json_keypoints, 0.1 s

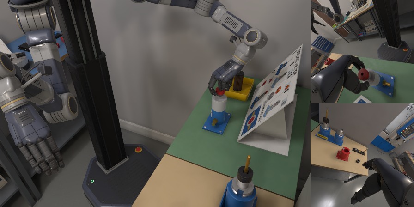R 443 -392 330, 0 0 -100, 100 0 0, 96, tips 15 -12 123, 21 106 124, 4 106 125, -13 107 122, -28 104 102. L 467 290 177, 0 1 -100, 39 92 1, 42, tips 15 -19 124, 24 -75 125, 6 -75 125, -10 -42 57, -22 -41 52. Base. Camera 992 -455 838, -62 47 -63, 65 76 -7
{"right": {"points": [443.1, -391.9, 449.6, 384.8, -391.7, 329.7, 500.8, -391.7, 329.5], "thumb": [15.0, -11.9, 123.1], "index": [21.1, 105.6, 124.2], "middle": [4.0, 106.2, 125.3], "ring": [-12.5, 106.7, 121.6], "little": [-28.1, 104.4, 102.2]}, "left": {"points": [467.4, 288.6, 297.4, 479.6, 317.8, 177.6, 455.3, 261.3, 177.2], "thumb": [14.9, -18.5, 124.2], "index": [24.2, -74.8, 125.0], "middle": [6.1, -75.3, 124.8], "ring": [-10.1, -41.7, 57.0], "little": [-21.9, -41.2, 52.0]}, "base": [0.0, 0.0, 0.000]}

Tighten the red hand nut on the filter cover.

{"right": {"points": [443.0, -392.4, 449.6, 384.7, -392.1, 329.8, 500.7, -392.1, 329.5]}, "left": {"points": [466.6, 288.2, 298.7, 465.5, 321.6, 178.7, 467.0, 254.5, 178.8], "thumb": [14.7, -15.6, 124.2], "index": [23.6, -78.4, 125.0], "middle": [6.0, -77.8, 124.8], "ring": [-10.1, -40.7, 64.0], "little": [-20.9, -39.2, 56.9]}, "base": [0.0, -0.1, 0.000]}
